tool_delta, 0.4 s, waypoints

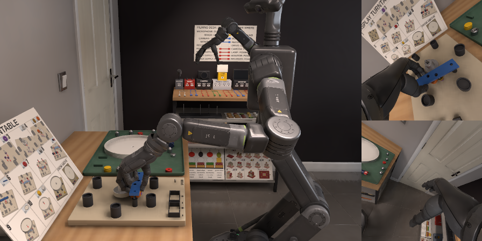R 150 170 1711, 0 100 0, -97 0 24, 96, tips 15 -12 123, 21 106 124, 4 106 125, -13 107 122, -28 104 102. L -132 452 827, 0 100 4, 100 0 4, 23, tips 15 -27 124, 24 -64 126, 6 -65 125, -10 -43 56, -22 -42 51. Base. Camera 524, 0 28 96, 100 -1 0

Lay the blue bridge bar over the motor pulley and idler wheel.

R500500500 L502499501500500500485t502478493i498513496m500510496r500500500l501501501
